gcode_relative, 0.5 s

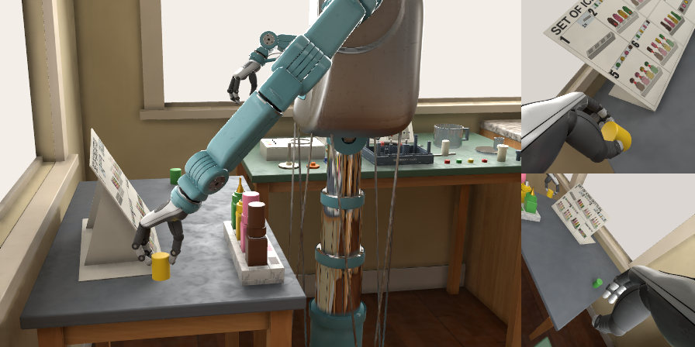R 299 -449 278, 0 0 -100, 87 50 0, 35, tips 16 22 124, 21 72 126, 4 72 125. L 446 486 78, 0 1 -100, -99 12 0, 30, tips 15 -24 124, 21 -69 125, 4 -69 125. Base. Camera 233 1664 588, 0 -96 -26, -100 -1 1

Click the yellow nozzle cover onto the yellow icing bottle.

T1 G91 G1 X0.0 Y0.0 Z0.0 A0.0 B0.0 C0.0 S35.3
T2 G91 G1 X-56.7 Y-74.3 Z64.9 A-0.1 B0.1 C-27.2 S15.1
T2 M100 (middle) 0.2 1.0 -0.1
